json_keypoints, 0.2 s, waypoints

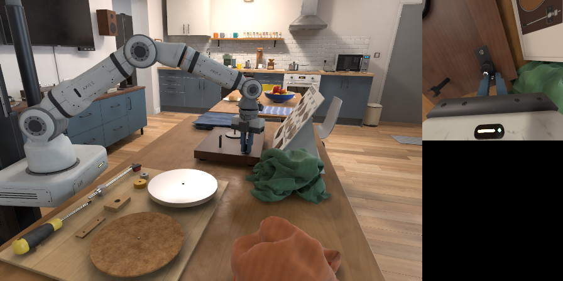R 741 99 62, 0 0 -100, 88 -47 0, 13. Base. Camera 649 -790 401, -4 94 -33, 100 5 2
{"arm": {"points": [740.7, 99.0, 181.8, 726.1, 107.0, 61.8, 755.1, 91.4, 61.8]}, "base": [0.0, 0.0, 0.000]}

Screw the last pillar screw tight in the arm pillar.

{"arm": {"points": [741.1, 99.3, 182.0, 724.5, 99.6, 62.1, 757.4, 99.2, 62.0]}, "base": [0.3, 0.0, 0.000]}
